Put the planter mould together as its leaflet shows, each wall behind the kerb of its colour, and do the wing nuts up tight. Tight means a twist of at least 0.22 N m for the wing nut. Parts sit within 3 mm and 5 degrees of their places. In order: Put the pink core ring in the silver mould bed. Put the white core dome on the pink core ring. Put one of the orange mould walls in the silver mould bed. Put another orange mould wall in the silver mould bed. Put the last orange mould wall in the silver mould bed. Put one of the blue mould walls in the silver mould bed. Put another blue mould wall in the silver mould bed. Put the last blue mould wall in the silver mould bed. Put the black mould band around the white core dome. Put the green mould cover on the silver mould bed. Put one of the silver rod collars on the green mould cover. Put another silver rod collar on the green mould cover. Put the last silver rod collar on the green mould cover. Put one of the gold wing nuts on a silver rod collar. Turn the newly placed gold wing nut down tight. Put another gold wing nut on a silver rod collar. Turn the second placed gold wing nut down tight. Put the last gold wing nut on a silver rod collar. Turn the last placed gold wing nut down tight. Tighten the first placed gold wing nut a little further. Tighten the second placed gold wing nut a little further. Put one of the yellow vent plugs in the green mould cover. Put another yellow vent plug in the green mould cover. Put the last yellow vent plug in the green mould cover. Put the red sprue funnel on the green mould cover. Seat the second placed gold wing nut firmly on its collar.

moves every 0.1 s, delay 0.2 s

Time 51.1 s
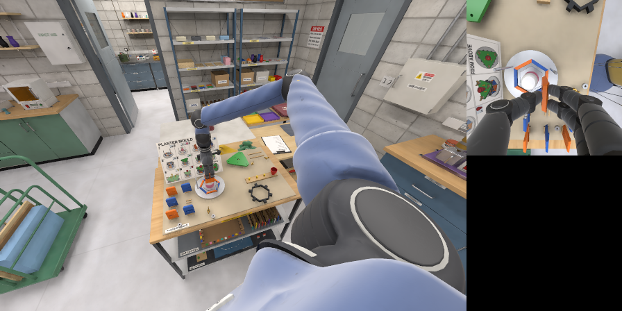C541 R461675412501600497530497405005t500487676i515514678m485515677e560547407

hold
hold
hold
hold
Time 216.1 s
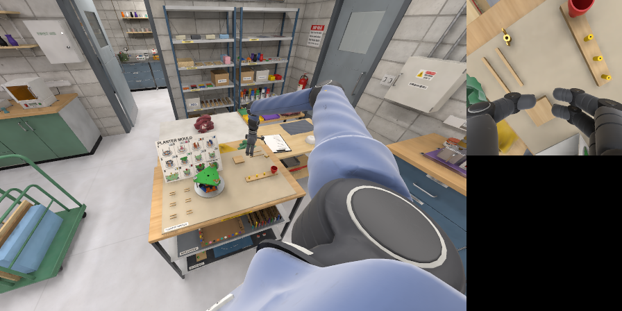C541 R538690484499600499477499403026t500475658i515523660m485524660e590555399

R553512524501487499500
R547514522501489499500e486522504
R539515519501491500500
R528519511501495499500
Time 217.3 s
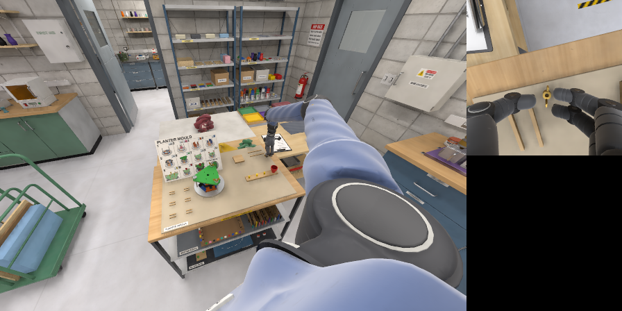C541 R569707499500600500502500400026t500475658i515523660m485524660e584568401

hold
hold
R500497497
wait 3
R499504496
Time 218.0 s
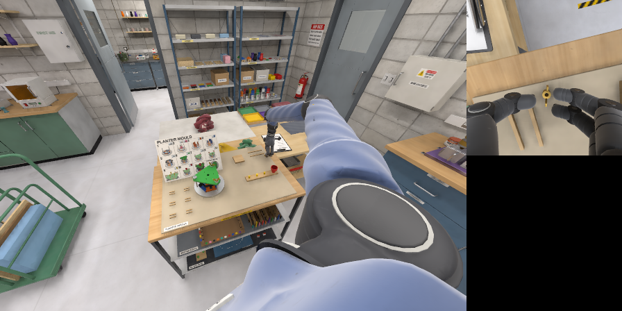C541 R569707499499600500502500400026t500475658i515523660m485524660e584568400

R498511494500501500500
R498514495
R499512497501501500500
R499510497
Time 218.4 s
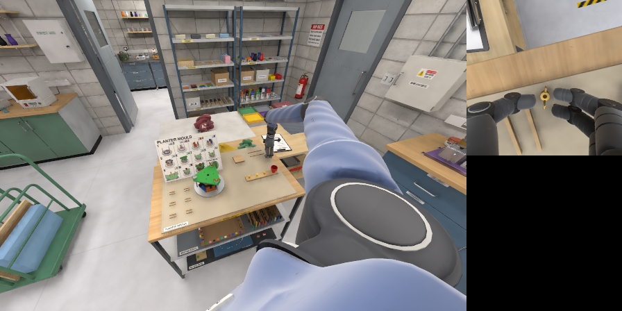C541 R568712498500600500501500400026t500475658i515523660m485524660e583571401

R500507497
R500503498
hold
hold
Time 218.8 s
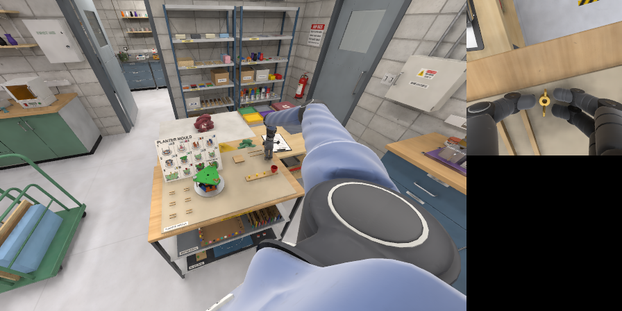C541 R568716498500600500501500400026t500475658i515523660m485524660e582573401

Rt500505500i500495500m500495500
hold
Rt500505500
Rt500503500i500495500m500495500
R500498498i500495500m500495500
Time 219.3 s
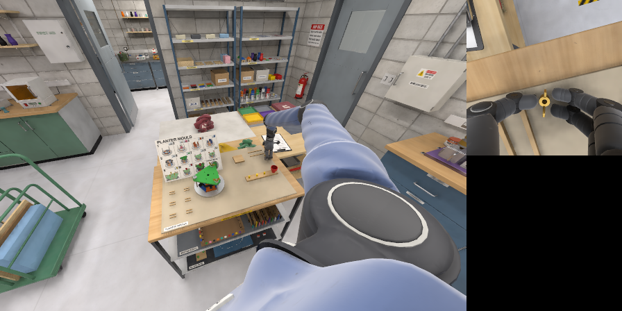C541 R568716498500600500501500400018t500479658i515520660m485520660e582573401

Rt500503500i500495500m500495500
Rt500503500i500495500m500495500
Rt500504500i500495500m500495500
Rt500499500i500499500m500500501
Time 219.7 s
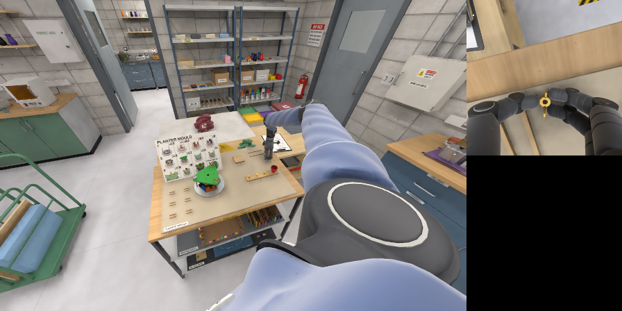C541 R568716498500600500501500400010t500482658i515515660m485515660e582573401

Rt500501499m500499499
Rt500503498i500498498m500498498
hold
Rt500504498i500497499m500497499
hold
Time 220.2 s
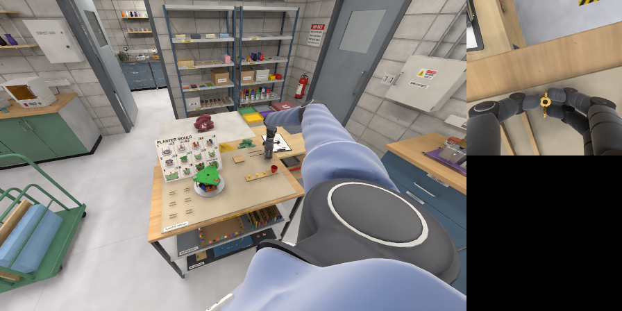C541 R568716498500600500501500400008t500483658i515513659m485513659e582573401

R500494498
R500486498i500497499m500497499
R500482498
R500483498
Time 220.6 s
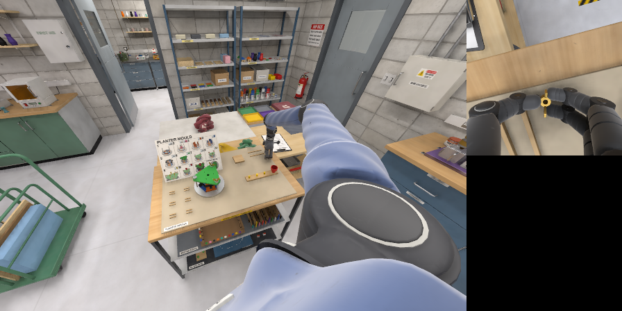C541 R568714498500600500501500400007t500483658i515513660m485513660e583571400

R500488498
hold
hold
hold
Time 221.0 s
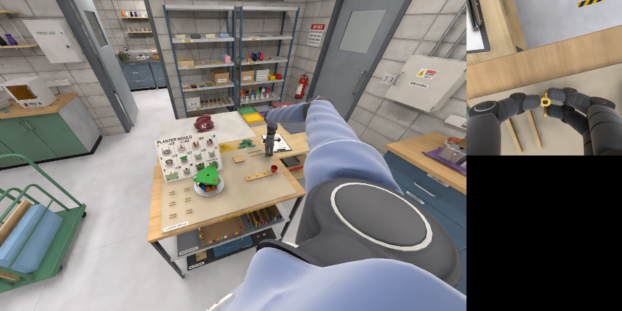C541 R568709498500600500501500400007t500483658i515512660m485513660e585569400

R497485496
R493473493
R484471487
R472477480
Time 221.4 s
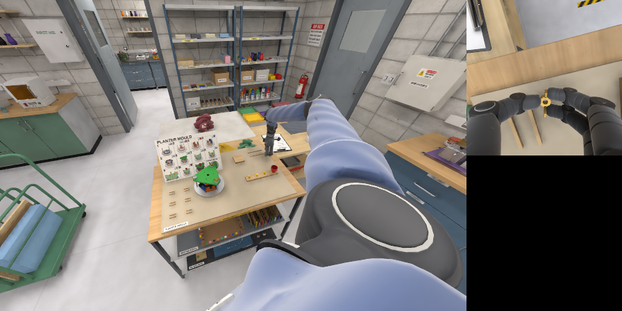C541 R566703496499600501501501400007t500483658i515512660m485513660e588565399

R460482474
R453486469e497492503
R449487467
R447487466498499500500
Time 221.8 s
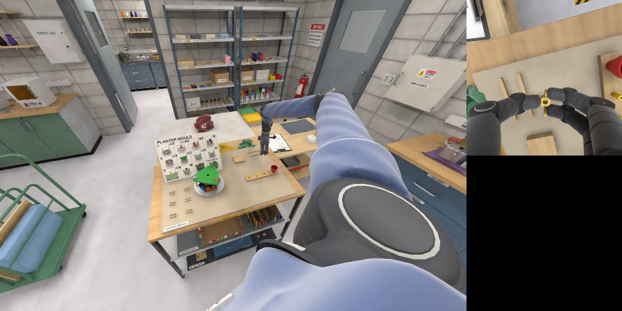C541 R548697486500600501501501400007t500483658i515512660m485513660e594561397

R448488465
R448486466
R448486466e485495507
R447486466
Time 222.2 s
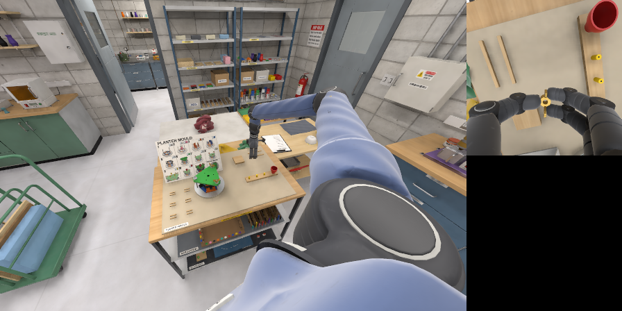C541 R525692471500600500502500400007t500483658i515512660m485513660e593559398

R447485467
R447485467
R448487466499499500500e474497510
R449487466e472496510
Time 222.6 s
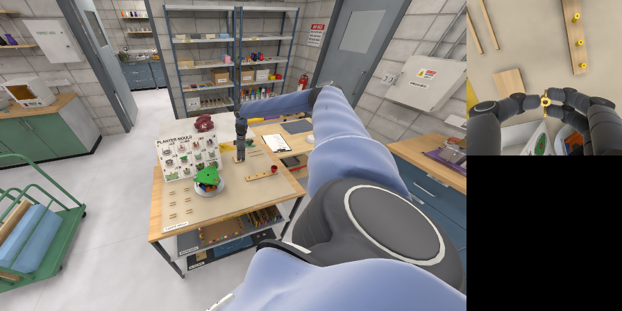C541 R505686459500600500502500400007t500483658i515512660m485513660e586555401

R448486466e471497510
R448487466e468498509
R448486466498499500500e466498510
R448486466e464498509
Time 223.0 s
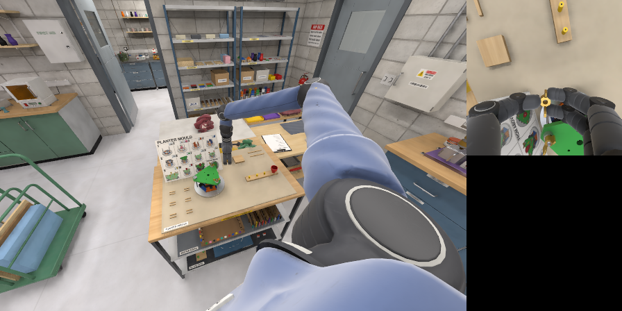C541 R480681442500600500503500400007t500483658i515512660m485513660e574553405

R448487466e463499508
R448486466t500504499m500496498e459498506
R448486467e460498506
R449487467e458499504
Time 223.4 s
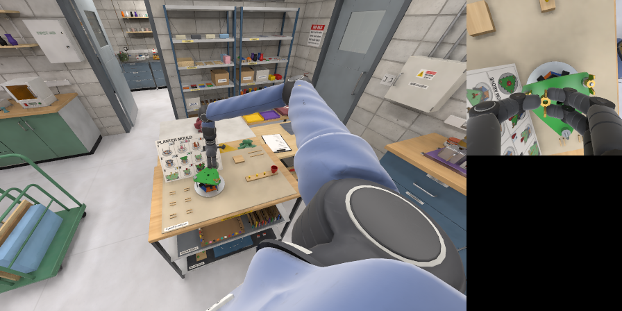C541 R457674428501600499503499400007t500483658i515512660m485513660e558550408

R455490471e462499503
R463496475e464495501
R475504483e471491500
R485513489e480500500
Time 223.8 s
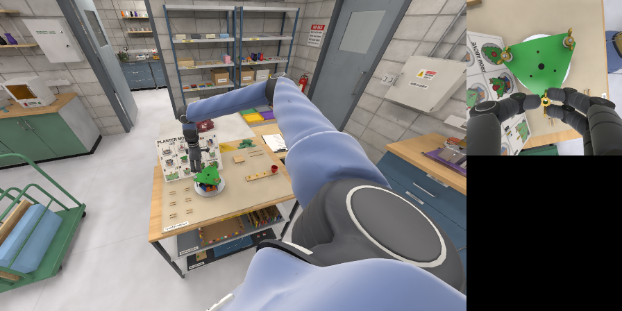C541 R441672418501600498503498400007t500483659i515512660m485513660e541549409

R493515494
R498512497
R500506498
hold
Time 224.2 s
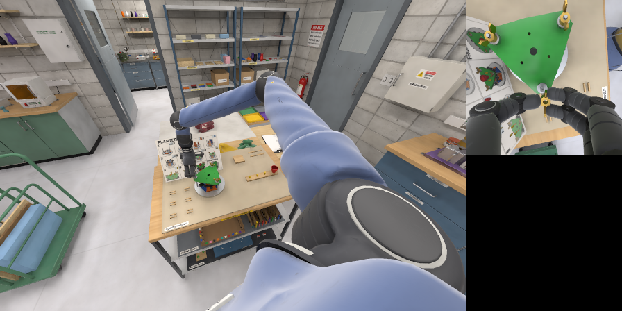C541 R437678415501600498503498400007t500483659i515512660m485513660e535550409

hold
hold
hold
hold
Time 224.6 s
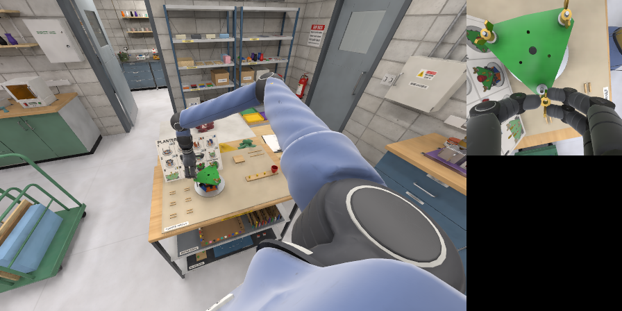C541 R436679415500600498503498400007t500483659i515512660m485513660e535550409

hold
hold
hold
R501499499
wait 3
R501499500502500500500
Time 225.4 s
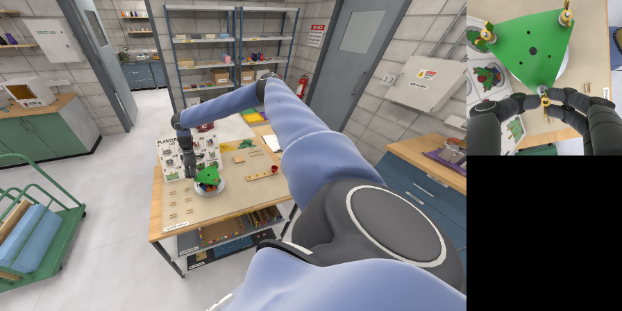C541 R437679415500600498503498400007t500483659i515512660m485513660e535550409

R503501502504500500500
R504503502
R503504501502500500500
R502504500
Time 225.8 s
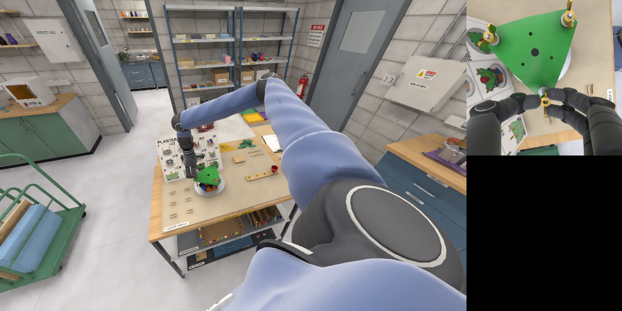C541 R438680417500600502503502400007t500483659i515512660m485513660e536550409

R501504499
R500504499
R500503498
R500503498
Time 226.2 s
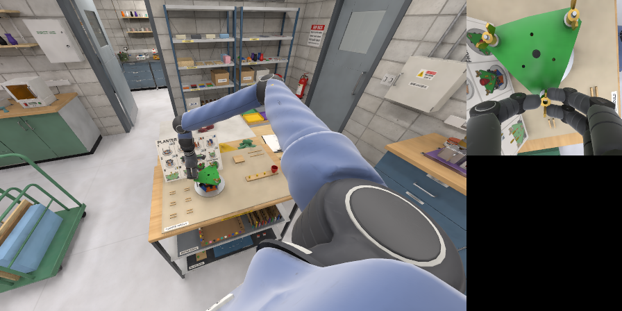C541 R438683417500600502503502400007t500483659i515512660m485513660e536552409

R500503498
hold
hold
R500498499
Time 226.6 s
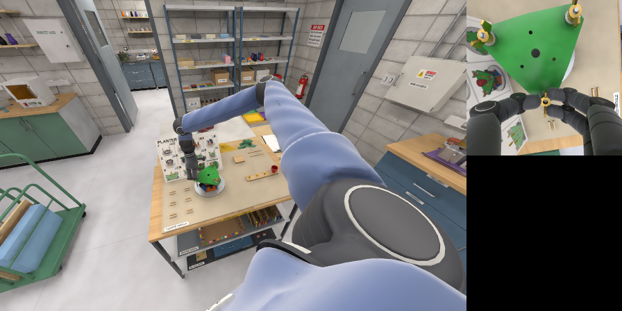C541 R438684417500600502503502400007t500483659i515512660m485513660e536553409

hold
hold
R500500498
R500502498
R500503498
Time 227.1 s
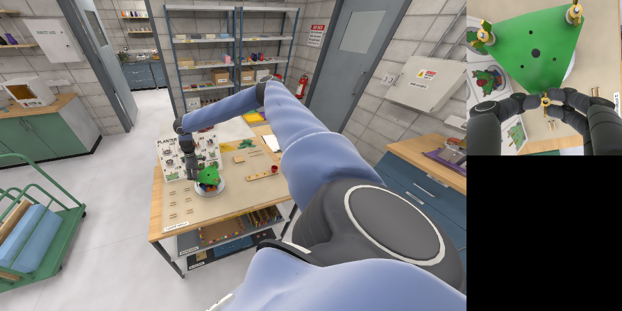C541 R438685417500600502503502400007t500483659i515512660m485513660e536553409

R500502499
hold
R501500498500503500500
R501500499500520500500e500506500
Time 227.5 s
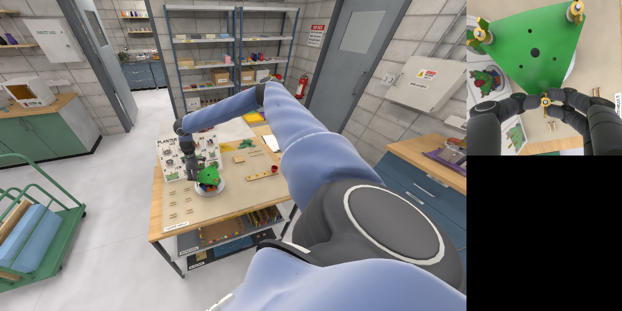C541 R438686417500600502503502400007t500483658i515512660m485513660e535554409

R501500499500538500500
R501500498500546500500e501513500
R501500498500548500500
R501500499500549500500
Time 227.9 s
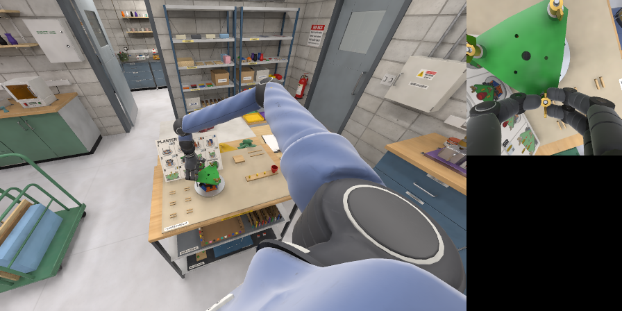C541 R438686417501600502466502406007t500484658i515512660m485513660e536556409

R501500499500549500500e502512500
R501499498500548500500
R501499498500548500500
R501500499500542500500
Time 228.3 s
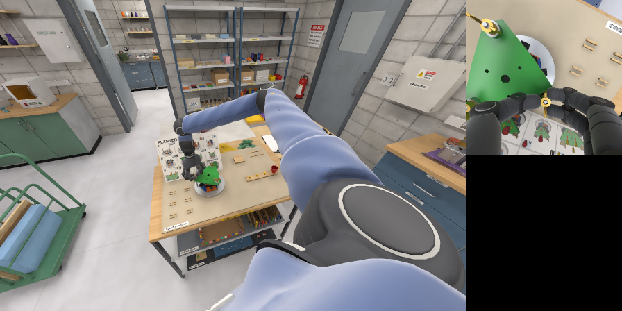C541 R438684416502600501408502461007t500484658i515512659m485513659e538560409

R501500499500524500500
hold
hold
R501498499
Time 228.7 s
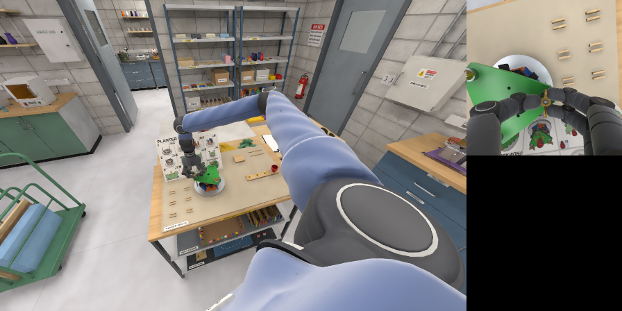C541 R438684416501600500400501500007t500484658i515512660m485514660e539563409

R501496499t500501499i500499499m500498499
R501493499t500499500i500500499m500500499e502495500
R501490499500500501500t500498500i500501500m500501500e502490501
R501487499t500497500i500502499m500502499e502487500
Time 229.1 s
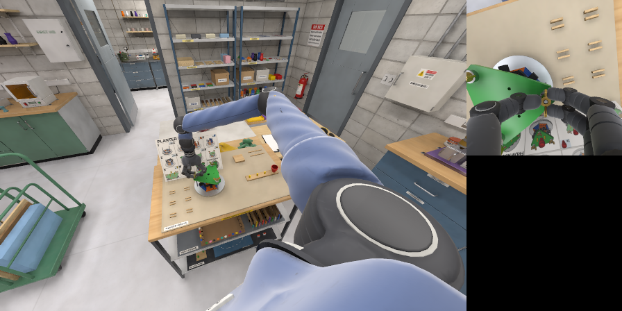C541 R439684416501600500400501500008t500483658i515513660m485514660e539562409

R501487498501500501500t500496500i500504500m500503500e502488500
R500489498t500491500i500511499m500509499e501491500
R500496497t500484501i500517500m500517500
R499496499t500482507i500523511m500523511
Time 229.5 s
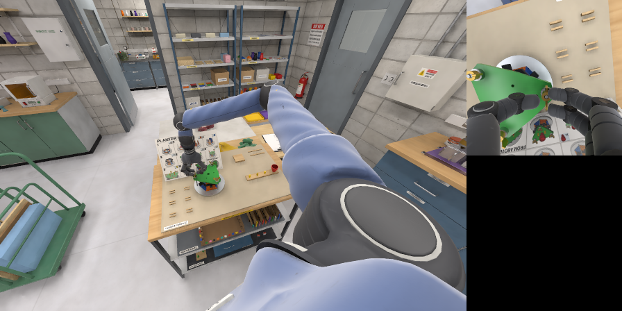C541 R439680416500600501400500500015t500480658i515517660m485518660e540557409

R497496500t500481516i500520517m500520517
R492499496t500488514m500512513
R485499493i500506506m500504506
R483498490t500496503m500501502
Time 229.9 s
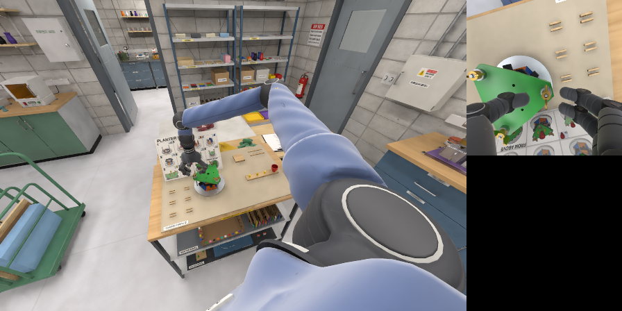C541 R437678416500600500400500500066t500455673i515544675m485544675e539555409

R484498488t500499500
R484499488t500501499
R483499489t500501500
R481499494
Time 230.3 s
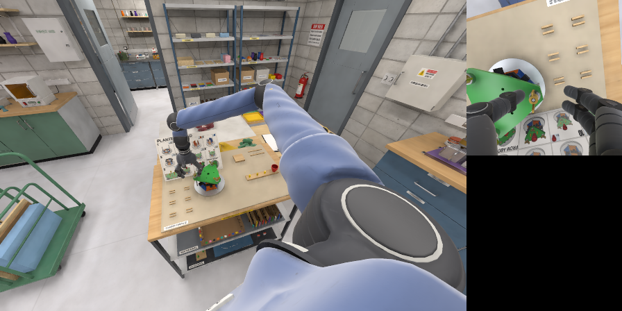C541 R431678412500600501400500500070t500453675i515545676m485545677e532556409

R480498500t500501500e481500498
R482498507e483499498
R487498513t500503499e488501499
R494497518e494501499
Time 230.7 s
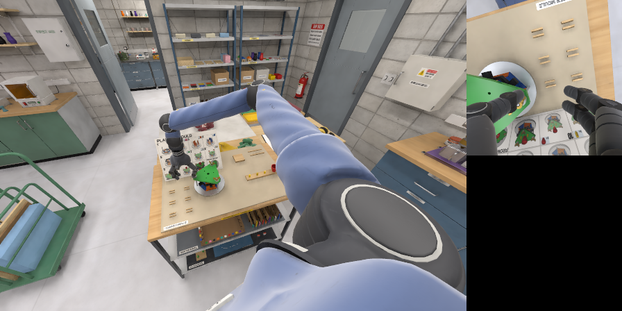C541 R423675412500600500400500500072t500451676i515545676m485546677e524554408

R502497519t500503499
R510499516500499500500
R514497513
R519499506t500498501
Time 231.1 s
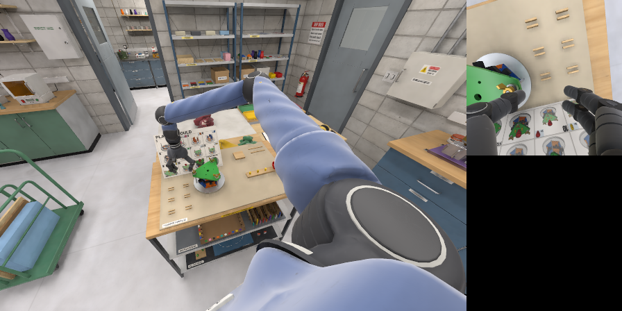C541 R422670419500600500400500500068t500455674i515546676m485546677e524548408

R520499498t500497501
R518499490t500496501e516500502
R514499485t500495501e513499501
R507499481
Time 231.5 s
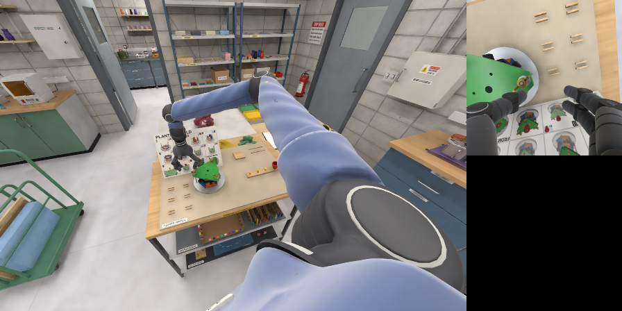C541 R430672420500600500400500499067t500455675i515546676m485545677e532550409

R501500478t500496500
R491497481
R486499484
R482499490t500502500
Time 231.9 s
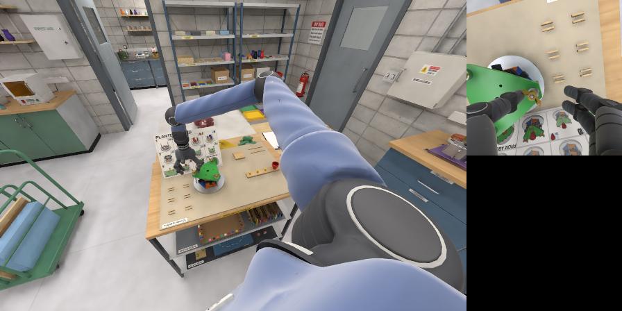C541 R431671413500600501400500499072t500450676i515546676m485545677e532549409

R480499497t500503500
R482499504t500504500
R486498511t500505500
R491498516t500506500e491500499
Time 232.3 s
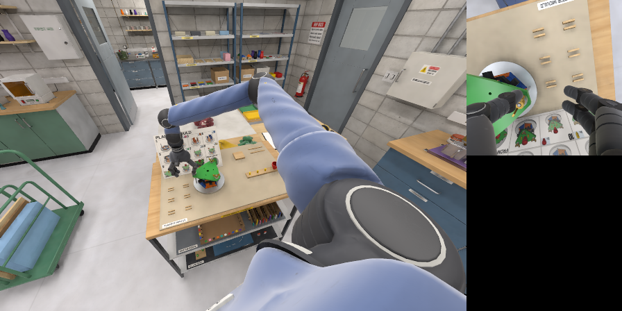C541 R423672412500600500400500499074t500449675i515546676m485545677e525550408

R498499520e496499500
R506499518e504500501
R513498514e510500501
R519501507e516503502
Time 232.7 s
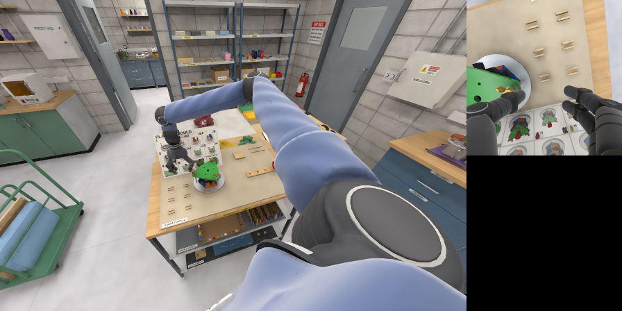C541 R421672419500600500400500500067t500456675i515546676m485545677e523550408

R520498502t500498500e519501502
R518498494t500497500e517500502
R516500486t500496500
R509498482t500495500
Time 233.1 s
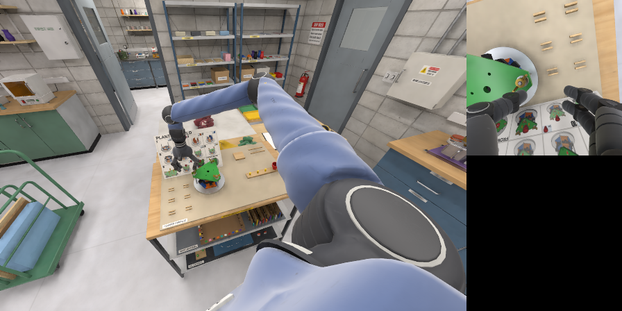C541 R429673421500600500400500499066t500457675i515546676m485545677e531550409

R504500478
R496498480t500496500
R489498482
R484499487
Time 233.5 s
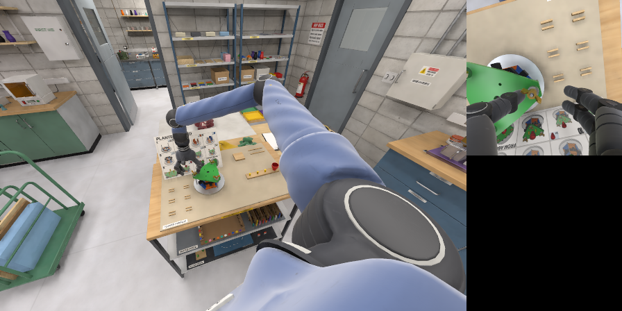C541 R431674414500600501400500499071t500452675i515546676m485545677e533552409

R481499494t500502500
R481498502t500503500
R483498508t500505500
R488498514e488500499
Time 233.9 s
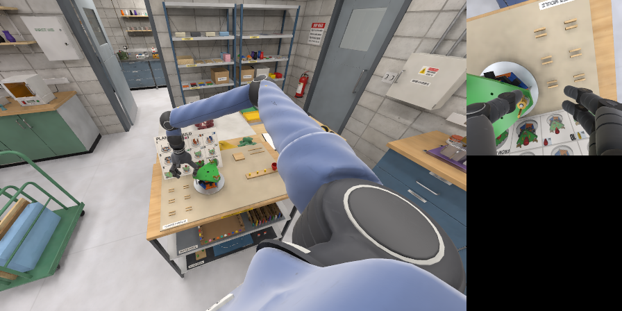C541 R425674411500600500400500499074t500449675i515546676m485545677e526553409

R495499518t500506500e493499499
R503499519t500503500e501500500
R510498517e508500501
R516498511e514501502
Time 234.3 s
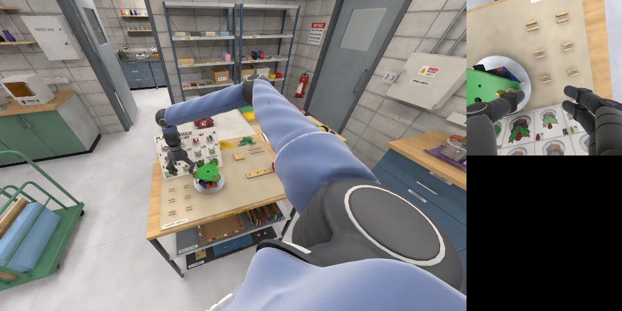C541 R421672418500600500400500500068t500455675i515546676m485545677e523550408

R519498505t500498500e517501502
R520500496t500497500e518502502
R518500489t500496500e517503501
R513498484e513502501
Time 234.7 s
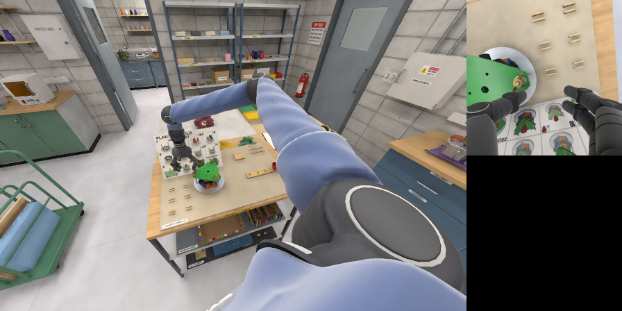C541 R427673422500600500400500499067t500456675i515546676m485545677e530550409

R507499480500500500500t500496500e507504501
R498497480e499501500
R492501479
R485500484
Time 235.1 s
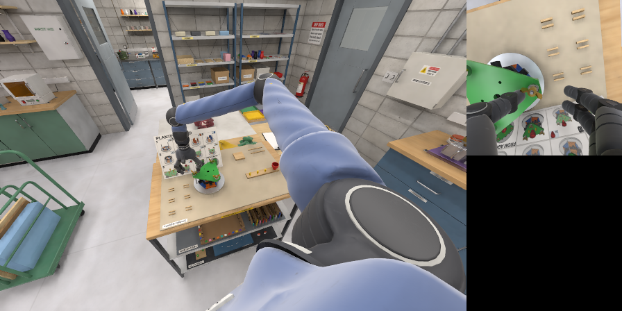C541 R432676415499600501400500499071t500452675i515546676m485545677e533553409

R482499491
R481498499t500502500
R482499506t500503500
R486498512t500505500
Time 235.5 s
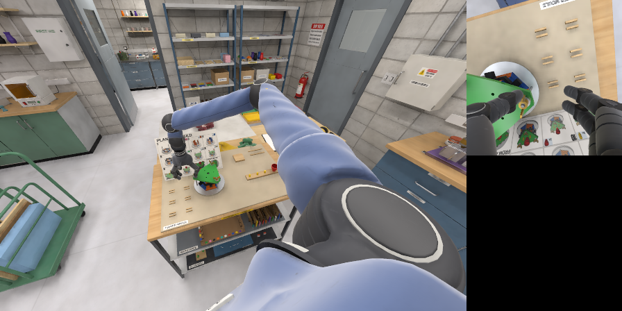C541 R425678411500600500400500499074t500449675i515546676m485545677e526556409

R491498516
R500498519t500504500e497499500
R507499518t500503500e503498500
R514499514
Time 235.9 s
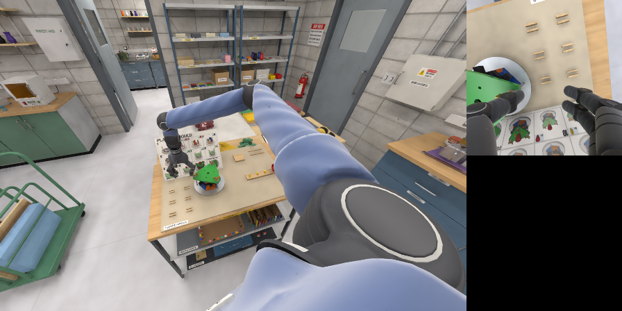C541 R420678417500600500400500500069t500453675i515546676m485545677e523556408

R519500508t500499501
R521500499t500497501
R518498494
R511496495t500495500
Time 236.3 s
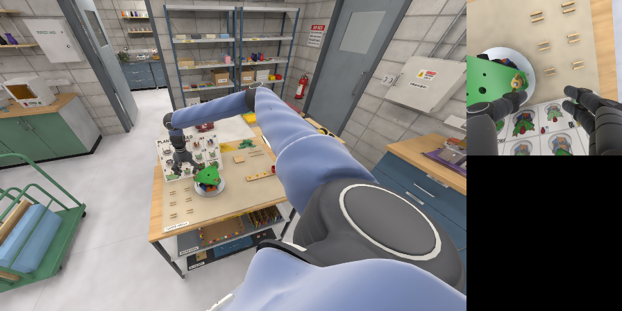C541 R427681422500600500400500499066t500457675i515546676m485545677e529559409

R503493499
R499486501t500496500
R498480502e497484500
R499485501t500500499e496485500
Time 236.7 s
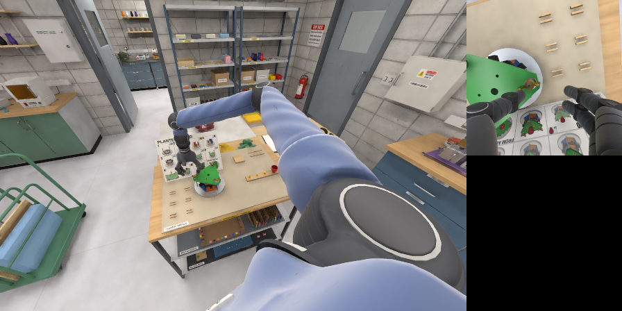C541 R430680421499600500400499499070t500453675i515546676m485545677e532557409

Rt500501500
Rt500501500
hold
R500498498500497500500t500504495i500496494m500496494
